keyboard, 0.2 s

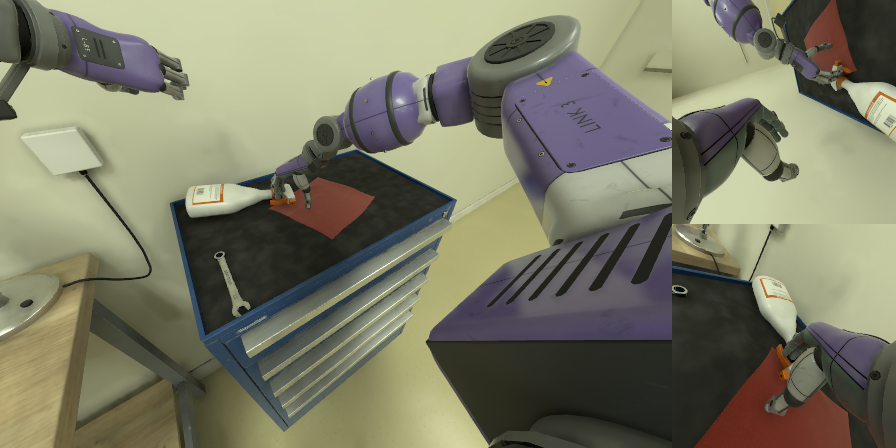R -117 339 504, -7 100 4, -91 -8 41, 76, tips 15 1 124, 21 90 125, 4 93 125, -13 95 121. L -315 72 445, -35 38 86, -94 -12 -33, 46, tips 15 -16 124, 21 -78 125, 4 -78 126, -12 -77 122. Camera 372, 0 65 76, 100 0 0

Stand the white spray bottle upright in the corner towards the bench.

R> a20 w1 e5 z3 index 0 2 0 ring 0 1 0 L> x1
